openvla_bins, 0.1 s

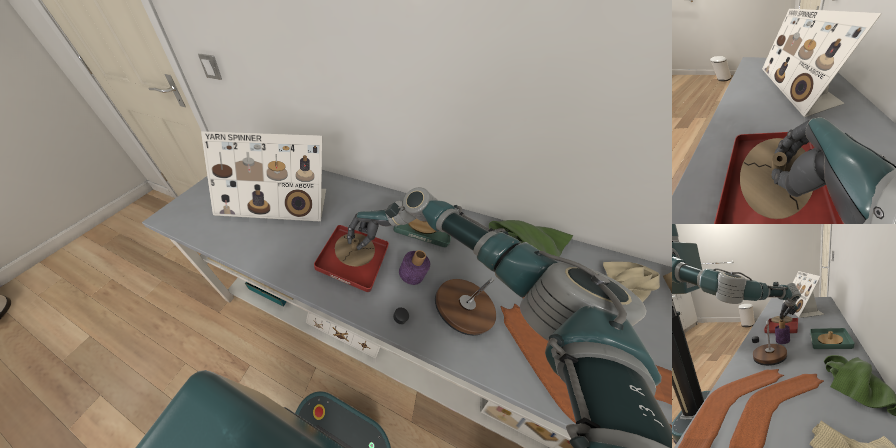R 60 55 683, -40 83 40, -66 -56 50, 14, tips 15 29 124, 23 59 125, 6 58 125, -10 43 56, -22 42 51. Base. Camera 629, 0 -66 -75

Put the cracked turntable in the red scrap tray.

128 133 134 128 128 128 0 128 128 128 128 128 128 128 128 128 128 128 128 128 128 128 128 128 128
